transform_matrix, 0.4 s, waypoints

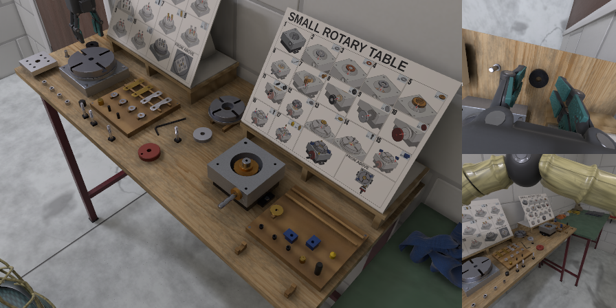R 854 265 912, 0 0 -100, 99 -16 0, 58. Base. Camera 181 -946 1650, 53 45 -71, 65 -76 0
matrix: 0.164 0.987 -0.001 0.854 0.987 -0.164 0.000 0.265 0.000 -0.001 -1.000 0.912; gripper: 0.058
base: 0.000 0.000 0.000

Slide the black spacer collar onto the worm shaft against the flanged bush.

matrix: 0.164 0.987 -0.001 0.852 0.987 -0.164 0.000 0.266 0.000 -0.001 -1.000 0.879
